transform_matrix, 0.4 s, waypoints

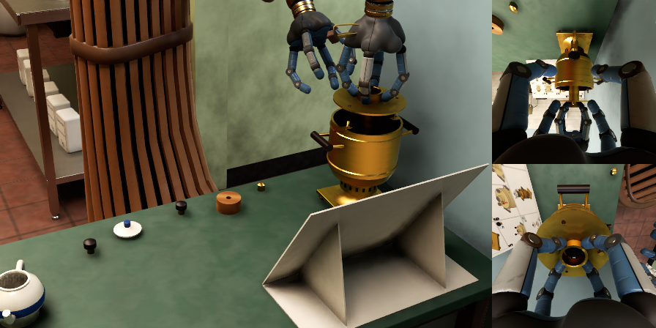R 699 -2 307, 0 1 -100, -33 94 1, 49, tips 0 -33 178, 33 0 178, 0 35 179, -36 0 179. L 527 81 268, 66 -32 -68, -14 84 -53, 95, tips 0 57 179, 57 0 178, 0 -57 179, -57 0 179. Base. Camera 1418 -1289 908, -56 67 -48, 76 65 3
right matrix: -0.942 -0.335 0.005 0.699 -0.335 0.942 0.011 -0.002 -0.008 0.009 -1.000 0.307; gripper: 0.049; thumb: 0.000 -0.033 0.178; index: 0.033 0.000 0.178; middle: 0.000 0.035 0.179; ring: -0.036 0.000 0.179
left matrix: -0.736 -0.136 0.663 0.527 -0.441 0.839 -0.318 0.081 -0.513 -0.527 -0.678 0.268; gripper: 0.095; thumb: 0.000 0.057 0.179; index: 0.057 0.000 0.178; middle: 0.000 -0.057 0.179; ring: -0.057 0.000 0.179
base: 0.000 0.000 0.000

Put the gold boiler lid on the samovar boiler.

right matrix: -0.942 -0.336 0.003 0.699 -0.336 0.942 0.005 -0.001 -0.004 0.004 -1.000 0.300; gripper: 0.034; thumb: -0.001 -0.008 0.165; index: 0.002 0.000 0.161; middle: -0.004 -0.001 0.159; ring: 0.001 0.002 0.159
left matrix: -0.736 -0.136 0.664 0.527 -0.441 0.839 -0.318 0.081 -0.514 -0.527 -0.677 0.268; middle: 0.000 -0.058 0.179
